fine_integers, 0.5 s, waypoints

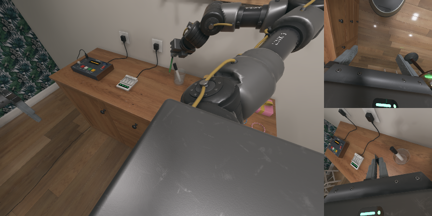R 329 -695 245, 59 -39 -71, -72 -65 -24, 8. L 456 -34 341, 0 0 -100, 0 100 0, 110. Camera 84 -68 612, 28 -56 -78, -89 -45 0
32914,-69542,24475,25247,-12721,11548,795,45575,-3391,34082,-6,-31403,-6,11000

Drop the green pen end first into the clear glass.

30340,-74841,25097,25340,-6845,12571,0,45571,-3388,34082,-4,-31409,-7,11000
